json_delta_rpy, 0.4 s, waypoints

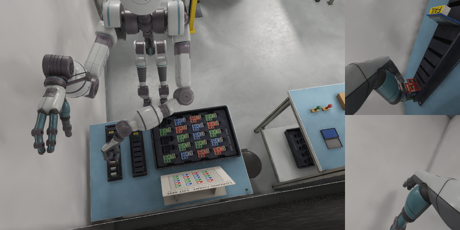R 931 -234 903, 81 0 -59, 59 -1 81, 119, tips 21 -14 152, 30 130 154, 6 130 154. L 829 -254 106, 72 9 -69, -11 99 1, 12, tips 22 -34 153, 23 -80 155, 9 -54 87. Base. Camera 1155 101 1582, -40 3 -92, 5 100 2

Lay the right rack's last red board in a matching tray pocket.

{"right": {"position": {"x": -0.2, "y": 0.2, "z": 0.1}, "thumb": {"thumb_x": -0.1, "thumb_y": 0.1, "thumb_z": 0.0}, "index": {"index_x": 0.0, "index_y": -0.1, "index_z": 0.0}, "middle": {"middle_x": 0.0, "middle_y": -0.1, "middle_z": 0.0}}, "left": {"position": {"x": -2.6, "y": 11.6, "z": 80.5}, "rotation": {"roll": -1.7, "pitch": 1.2, "yaw": 1.4}, "grip": 0.00, "thumb": {"thumb_x": 2.0, "thumb_y": -18.8, "thumb_z": -4.9}, "index": {"index_x": 3.0, "index_y": 19.6, "index_z": -5.9}, "middle": {"middle_x": 0.0, "middle_y": -0.1, "middle_z": -6.6}}, "base": {"forward": 0.0, "left": -0.1, "turn_left": 0.0}}
